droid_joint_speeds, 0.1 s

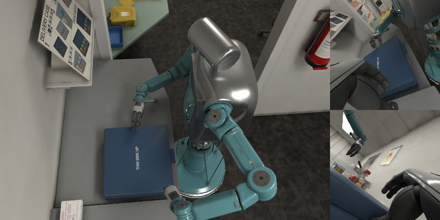R joints 14 12 -31 89 108 -48 -86, 392 63 78, 12 82 -57, 19 54 82, 54, tips 15 13 124, 21 83 125, 4 82 125. L joints 62 117 -76 108 138 -67 -91, 241 488 202, 0 0 -100, -38 93 0, 31, tips 15 -24 124, 21 -70 125, 4 -69 125. Torso joints 378. Base. Camera 337 839 1454, -6 -54 -84, -100 5 4

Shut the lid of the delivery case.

[0.00, -0.01, 0.00, -0.02, 0.00, -0.01, -0.02, 0.45, 0.000, 0.000, 0.000, 0.000, 0.000, 0.000, 0.000, 0.000, 0.000, 0.00, 0.00, 0.00, 0.00, 0.00, 0.00, 0.00, 0.68, 0.000, 0.000, 0.000, 0.000, 0.000, 0.000, 0.000, 0.000, 0.000, 0.000, 0.000, 0.000, 0.00]
